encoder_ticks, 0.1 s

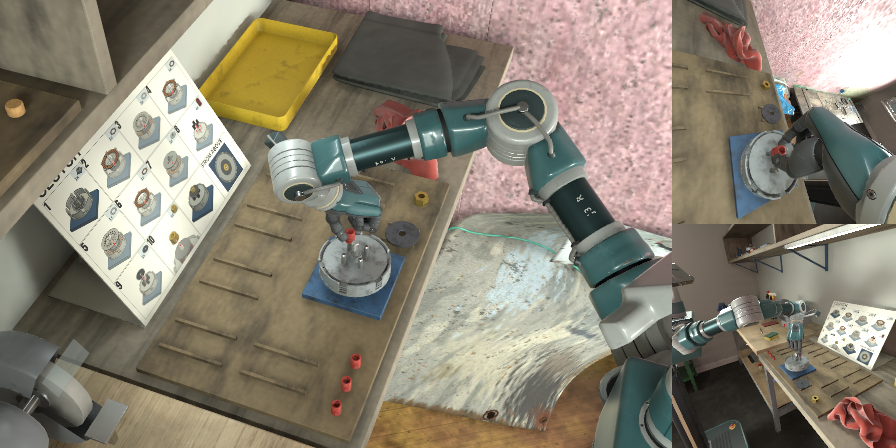R joints 118 41 -128 80 -79 111 -23, 532 -336 117, 0 0 -100, -64 -77 0, 4, tips 15 32 124, 16 58 126, 6 44 67, -10 41 60, -22 40 54. Torso joints 625. Base. Camera 246 503 1084, 24 -64 -73, -94 -35 0
3391,2517,592,2954,1145,3312,1788,4,15,32,124,16,58,126,6,44,67,-10,41,60,-22,40,54,625,0,0,2048

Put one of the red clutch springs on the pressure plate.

3384,2520,593,2954,1143,3303,1789,0,15,38,123,17,52,124,6,44,66,-10,41,59,-21,40,54,625,0,0,2048
